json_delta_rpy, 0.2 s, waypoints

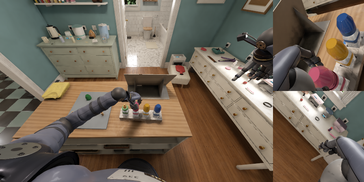R 604 -453 405, 0 0 -100, 43 -90 0, 96, tips 15 -12 123, 21 106 124, 4 106 125, -13 107 122, -28 104 102. L 480 94 161, 0 0 -100, -84 54 0, 40, tips 15 -17 124, 24 -72 125, 6 -73 125, -10 -43 56, -22 -41 51. Base. Camera 128 15 706, 66 14 -74, 20 -98 0

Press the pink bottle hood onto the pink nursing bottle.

{"right": {"position": {"x": -0.5, "y": 1.1, "z": 0.4}, "thumb": {"thumb_x": 0.0, "thumb_y": 0.1, "thumb_z": 0.0}}, "left": {"position": {"x": 0.0, "y": 0.0, "z": -2.0}, "rotation": {"roll": -0.3, "pitch": -0.2, "yaw": 0.2}, "grip": 0.27, "thumb": {"thumb_x": 1.4, "thumb_y": -18.2, "thumb_z": -3.4}, "index": {"index_x": -1.2, "index_y": 8.8, "index_z": -1.3}, "middle": {"middle_x": -0.3, "middle_y": 9.3, "middle_z": -2.0}, "ring": {"ring_x": -0.1, "ring_y": -0.2, "ring_z": -0.1}, "little": {"little_x": 0.7, "little_y": 0.8, "little_z": 0.7}}, "base": {"forward": 0.0, "left": 0.2, "turn_left": 0.0}}
